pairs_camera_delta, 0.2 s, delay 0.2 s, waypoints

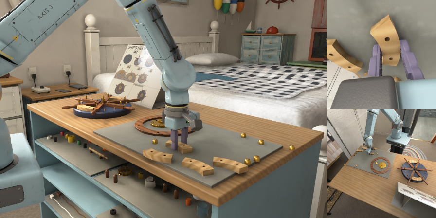R 35 102 831, -1 97 25, 73 -16 67, 28. Base. Camera 332, 1 -97 -25

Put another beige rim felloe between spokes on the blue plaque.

position x=-3 y=-23 z=+2 rotation rx=+0.0 ry=-0.5 rz=+0.0 grip=-28 | base forward=+0 left=+0 turn_left=+0.0
